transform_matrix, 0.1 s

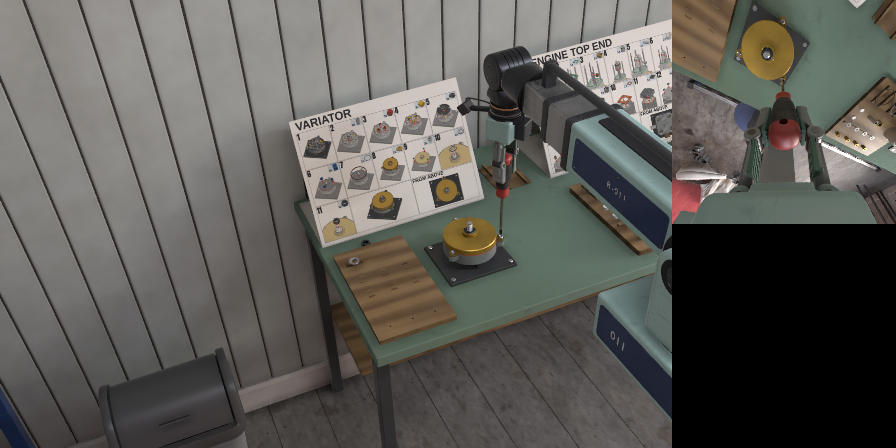R 57 -568 226, 0 0 -100, -85 -53 0, 31. Base. Camera 714 546 1120, -20 -76 -62, -94 33 -11
matrix: 0.535 -0.845 0.000 0.057 -0.845 -0.535 -0.001 -0.568 0.001 0.000 -1.000 0.226; gripper: 0.031
base: 0.000 0.000 0.000

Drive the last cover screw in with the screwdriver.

matrix: 0.932 -0.361 0.001 0.058 -0.361 -0.932 0.000 -0.570 0.001 0.000 -1.000 0.226; gripper: 0.023
